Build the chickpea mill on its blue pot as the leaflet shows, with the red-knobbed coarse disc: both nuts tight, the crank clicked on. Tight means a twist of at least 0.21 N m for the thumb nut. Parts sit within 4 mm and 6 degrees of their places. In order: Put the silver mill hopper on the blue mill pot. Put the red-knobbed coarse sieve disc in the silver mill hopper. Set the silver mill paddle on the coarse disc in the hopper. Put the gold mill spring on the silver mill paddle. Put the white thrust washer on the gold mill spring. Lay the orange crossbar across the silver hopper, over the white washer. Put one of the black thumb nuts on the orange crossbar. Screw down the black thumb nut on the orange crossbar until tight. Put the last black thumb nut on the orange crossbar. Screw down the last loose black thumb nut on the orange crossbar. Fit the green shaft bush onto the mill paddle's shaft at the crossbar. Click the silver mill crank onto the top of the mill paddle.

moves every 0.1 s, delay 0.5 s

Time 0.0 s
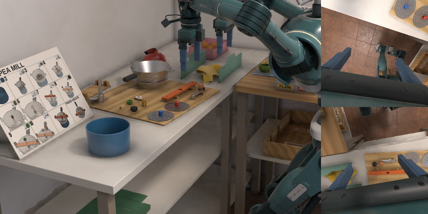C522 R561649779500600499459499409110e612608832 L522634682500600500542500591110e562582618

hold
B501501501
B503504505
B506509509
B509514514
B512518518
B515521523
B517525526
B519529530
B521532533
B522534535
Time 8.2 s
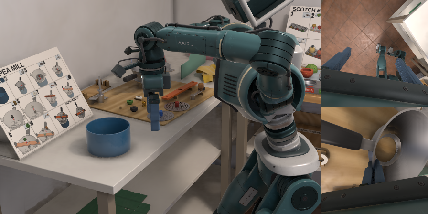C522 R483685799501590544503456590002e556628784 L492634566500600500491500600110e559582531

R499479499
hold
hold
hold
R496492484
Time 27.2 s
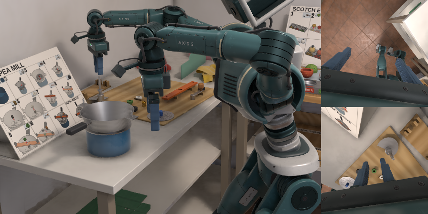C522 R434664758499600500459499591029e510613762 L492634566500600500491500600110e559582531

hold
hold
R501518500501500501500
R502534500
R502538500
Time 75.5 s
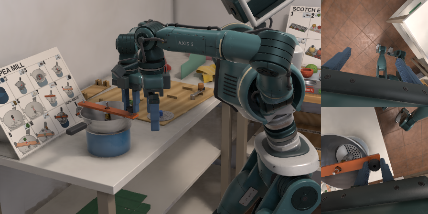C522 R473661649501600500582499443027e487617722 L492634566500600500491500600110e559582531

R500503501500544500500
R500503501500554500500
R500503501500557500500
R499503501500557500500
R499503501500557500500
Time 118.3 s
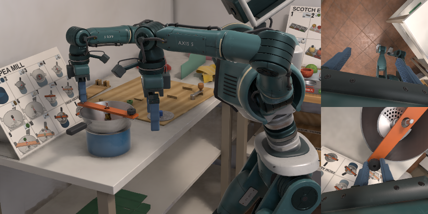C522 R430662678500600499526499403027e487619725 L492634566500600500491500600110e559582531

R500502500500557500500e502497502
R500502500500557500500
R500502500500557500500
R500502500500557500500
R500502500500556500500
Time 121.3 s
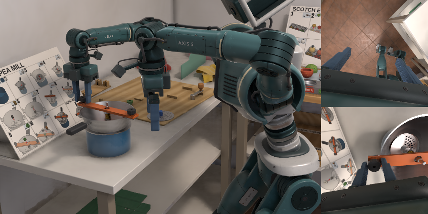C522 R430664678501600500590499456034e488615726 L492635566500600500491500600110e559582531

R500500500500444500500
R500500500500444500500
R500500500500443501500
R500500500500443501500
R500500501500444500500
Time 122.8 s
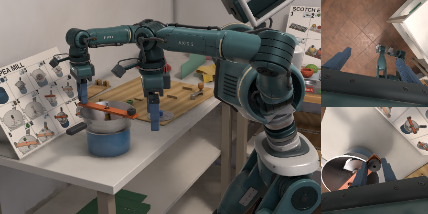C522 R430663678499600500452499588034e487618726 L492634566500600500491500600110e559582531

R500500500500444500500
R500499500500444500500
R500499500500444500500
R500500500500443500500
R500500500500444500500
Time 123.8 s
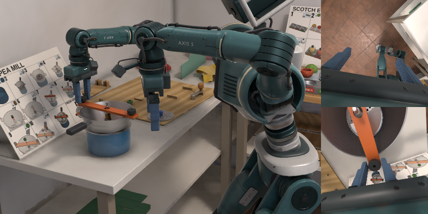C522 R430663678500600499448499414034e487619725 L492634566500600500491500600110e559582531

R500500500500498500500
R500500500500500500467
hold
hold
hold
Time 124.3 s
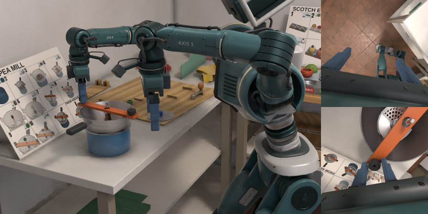C522 R430663678500600499527499404034e487619725 L492634566500600500491500600110e559582531

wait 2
R500501500500523500500e501497501
R500501500500547500500
R500501500500555500500
R500501500500556500500
R501501501500556500500
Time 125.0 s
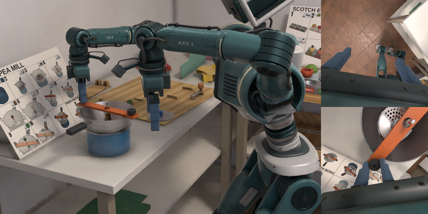C522 R430663678500600499527499404027e487619725 L492634566500600500491500600110e559582531

R501501501500556500500
R501501501500557500500
R501501501500556500500
R501501501500556500500
R501501501500557500500
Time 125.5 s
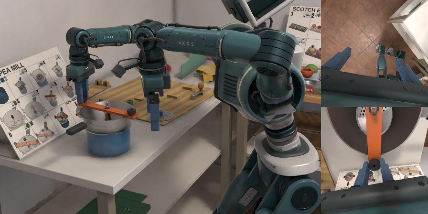C522 R430663678500600499454499411027e487618726 L492634566500600500491500600110e559582531

R501501500500557500500
R501500500500556500500
R501501500500556500500e501496501
R501501500500556500500
R500501500500556500500
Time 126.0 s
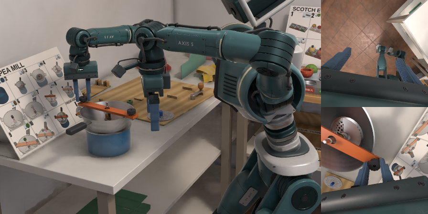C522 R430663678499600500400499495027e487618726 L492635566500600500491500600110e559582531

R500501500500557500500
R500501499500557500500
R500501499500556500500
R500501499500557500500
R500501499500556500500
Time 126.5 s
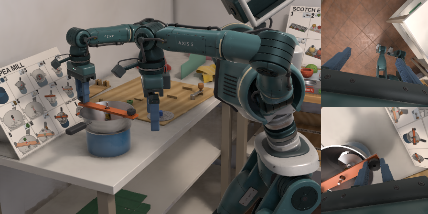C522 R430663678499600501445499584027e488617726 L492635566500600500491500600110e559583531

R500501499500556500500
R500501499500556500500
R500501499500556500500
R499501499500557500500
R499501499500556500500
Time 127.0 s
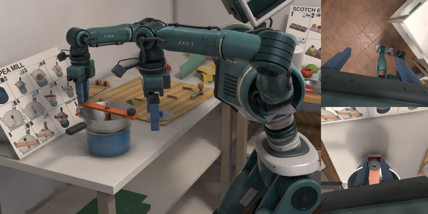C522 R430663678500600501545499589027e488616726 L492634566500600500491500600110e559582531

R499501499500553501514
R499501499500533501507
R500501500500512500500
hold
hold
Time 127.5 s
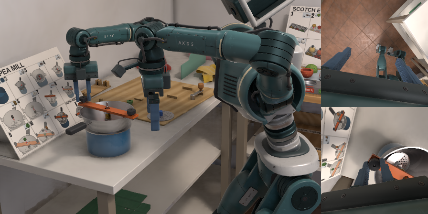C522 R430663679501600500600499505027e488616726 L493634566500600500491500600110e559582531

hold
R500500500500476500500
R500500500500453500500
R500500500500444500500
R499500500500445500500
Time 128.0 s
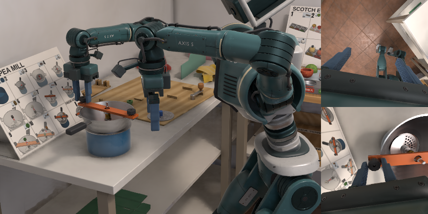C522 R430663678501600500590499456034e488616726 L492634566500600500491500600110e559582531

R499500500500444500500
R500500500500443501500e501498502
R501500500500444501500
R500499501500444500500
R500500501500443500500
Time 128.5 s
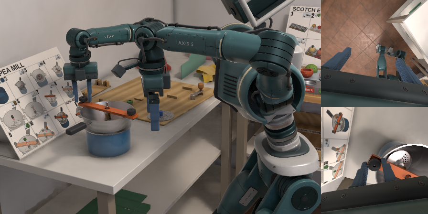C522 R430663678501600500598499519034e488616726 L492634566500600500491500600110e559582531

R500500500500444500500
R500500500500445500500
R500500499500444500500
R500500500500444500500
R500500500500443500500
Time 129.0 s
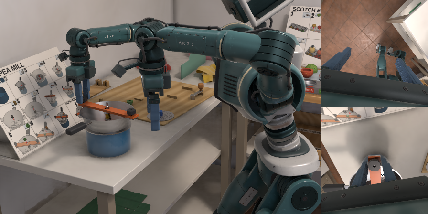C522 R430663678500600501532499595034e488616726 L492634566500600500491500600110e559582531

R500500500500444500500
R500501500500445501500
R500501500500444500500
R500501500500444500500
R500500500500444500500
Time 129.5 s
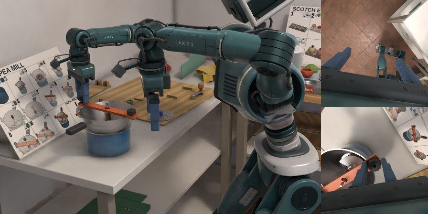C522 R430663678499600500434499575034e487617726 L492634566500600500491500600110e559582531

R500499500500444500500
R500499500500444500500
R500500500500444500500
R500500500500444500500
R500500500500444500500
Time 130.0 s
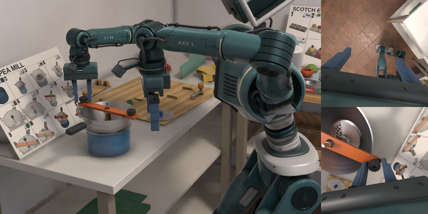C522 R430663678499600499402499481034e487618726 L492634566500600500491500600110e559582531

R500500500500443500500
R500500500500447500500
R500500500500466500500
hold
hold
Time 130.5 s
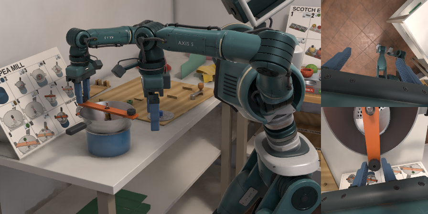C522 R430663678500600499466499406034e487619726 L492634566500600500491500600110e559582531

R500500500500500500467
hold
hold
hold
hold
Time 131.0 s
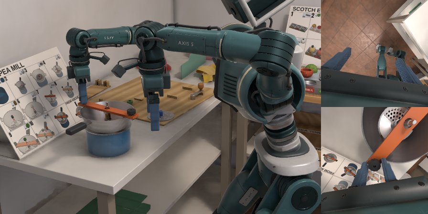C522 R430663678501600499527499404034e487619726 L492634566500600500491500600110e559582531

hold
R500500500500524500500
R500500500500547500500
R500500500500556500500
R500500500500556500500e501496501
R500500500500556500500
R500500500500556500500
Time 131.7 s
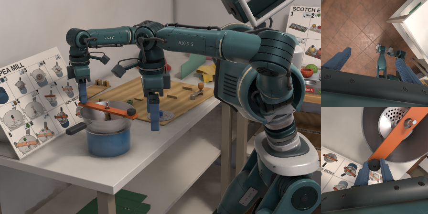C522 R430663678501600499528499404027e487619726 L492634566500600500491500600110e559582531

R500500500500557500500
R500500500500556500500
R500500500500556500500
R500500500500556500500
R501500500500556500500
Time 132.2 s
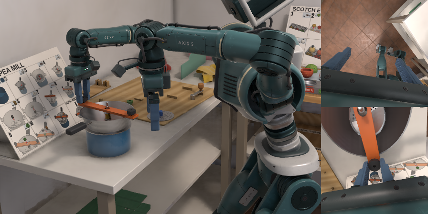C522 R430663678499600499437499422027e487618726 L492634566500600500491500600110e559582531

R501500500500557500500
R501500500500556500500
R500500500500556500500
R500500500500556500500
R500500500500556500500e501496500
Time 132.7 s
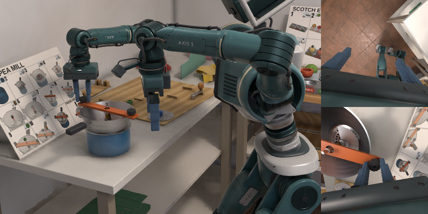C522 R430663678499600500401499516027e487618726 L492634566500600500491500600110e559582531

R500500499500556500500
R500500499500557500500
R500500499500556500500
R500500499500556500500
R500500500500556500500
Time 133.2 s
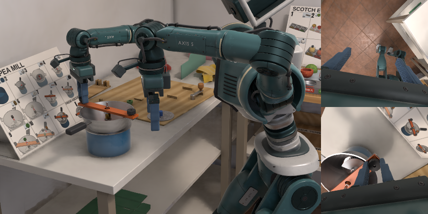C522 R430663678499600501464499593027e487618726 L492634566500600500491500600110e559582531

R500500500500556500500
R500500500500557500500
R500500500500557500500
R500500500500556500500
R500500500500553500515
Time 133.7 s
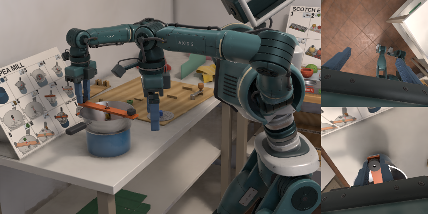C522 R430663678500600501563499578027e488616726 L492634566500600500491500600110e559583531

R500501500500533500507
hold
R500500500500502500500
hold
hold
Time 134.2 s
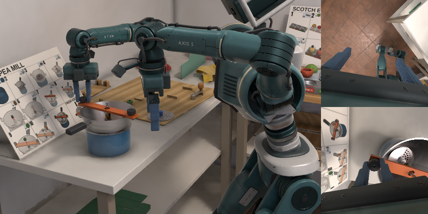C522 R430663678501600500599499484027e488616726 L492634566500600500491500600110e559583531

hold
R500500500500476500500
R500500500500453500500
R500500500500444500500
R500500500500445500500
R500500500500444501500
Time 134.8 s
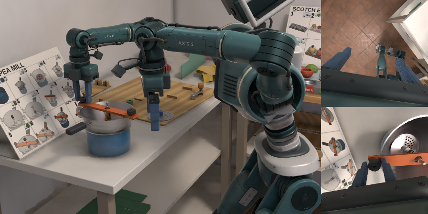C522 R430663678501600500590499456034e488616726 L492634566500600500491500600110e559583531

R500500500500444501500
R500500500500443500500
R499501500500444500500
R499500500500444500500
R500500500500443500500e500496499
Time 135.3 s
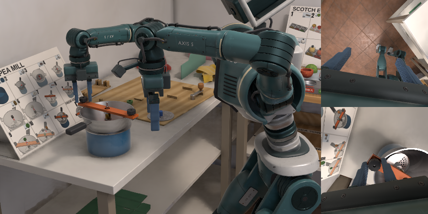C522 R430663678501600501596499529034e488617726 L492634566500600500491500600110e559583531

R500500500500444500500
R500500500500444500500
R500500500500444500500
R500500500500445500500
R500500500500444500500
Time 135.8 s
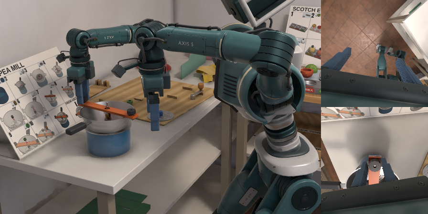C522 R430663678500600501522499597034e488618726 L492634566500600500491500600110e559583531

R500500500500444500500
R500500500500443500500
R500500500500443500500
R501500500500444500500
R501500500500445500500
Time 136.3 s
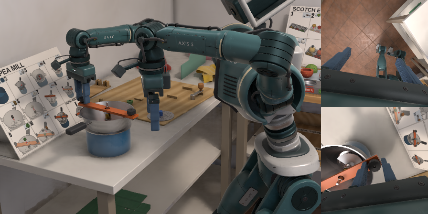C522 R430663678499600500427499568034e488617726 L492634566500600500491500600110e559583531

R500500500500444500500
R500499500500443500500
R500499500500443500500
R500500500500444500500
R499500500500445500500
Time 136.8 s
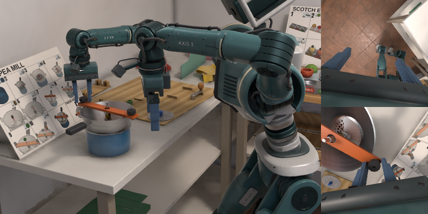C522 R430663678499600500404499471034e487618726 L492634566500600500491500600110e559583531

R499500500500448500500
R500500500500467500500
R500500500500488500500
R500500500
R500500500500500500467
